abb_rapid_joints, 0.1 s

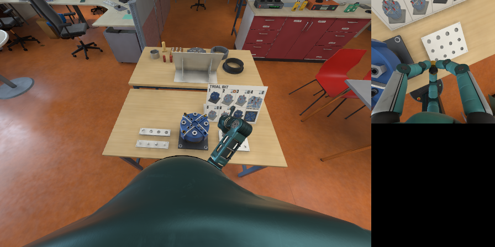R joints 46 15 109 37 -92 110, 440 -287 209, 22 -27 -94, -87 -50 -6, 14, tips 0 -14 152, 13 8 152, -14 8 152. Torso joints 747. Camera 99 -7 867, 52 -5 -85, -9 -100 0
MoveAbsJ [46.1,15.4,109.2,36.7,-92.4,109.7], vmax, fine, tool0;
g_MoveTo 13.5;
Set_thumb [0.0,-14.3,151.9];
Set_index [13.0,7.5,152.1];
Set_middle [-13.7,7.9,151.9];
Set_torso [747.2];

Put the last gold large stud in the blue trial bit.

MoveAbsJ [47.0,13.6,112.4,39.8,-91.1,119.1], vmax, fine, tool0;
g_MoveTo 0.0;
Set_thumb [0.0,-3.9,146.9];
Set_index [-0.2,0.0,144.7];
Set_middle [-1.6,0.8,145.6];
